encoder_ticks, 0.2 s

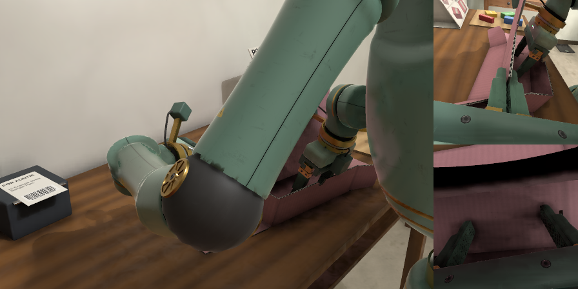R joints 8 -3 -53 98 21 -103 70, 330 43 17, 35 9 -93, 25 -97 0, 89. L joints -12 41 -3 99 141 -79 -80, 331 231 122, 23 -94 -25, -97 -21 -9, 2. Torso joints 389. Base. Camera -317 619 463, 81 -44 -38, -48 -88 0
2140,2016,1451,3159,2281,874,2841,89,1908,2518,2019,3169,3650,1151,1134,2,389,0,0,2048

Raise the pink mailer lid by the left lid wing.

2144,2015,1450,3131,2275,894,2850,90,1916,2516,2011,3156,3644,1151,1137,0,388,0,0,2048
